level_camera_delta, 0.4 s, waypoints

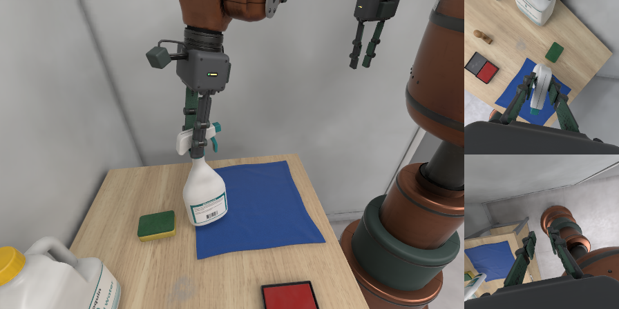R 402 261 783, 0 100 1, 99 0 15, 32. L -95 279 395, -22 97 -12, -47 0 88, 32. Camera 1459, -3 62 78, 100 5 0

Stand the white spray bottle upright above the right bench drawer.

R500501503500500500500 L500476503499500500468
